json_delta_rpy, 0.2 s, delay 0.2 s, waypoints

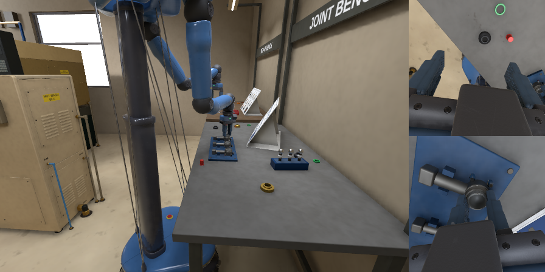R 410 -92 55, 0 0 -100, 99 -17 0, 29. L 601 213 232, 0 0 -100, 0 -100 0, 94. Base. Camera -457 -879 424, 62 72 -31, 76 -65 0

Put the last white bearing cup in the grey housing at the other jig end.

{"right": {"position": {"x": 0.1, "y": 0.2, "z": 0.4}, "rotation": {"roll": -0.1, "pitch": -0.1, "yaw": -0.7}, "grip": 0.45}, "left": {"position": {"x": -12.4, "y": 4.1, "z": -8.5}}, "base": {"forward": 0.0, "left": -0.8, "turn_left": 0.0}}
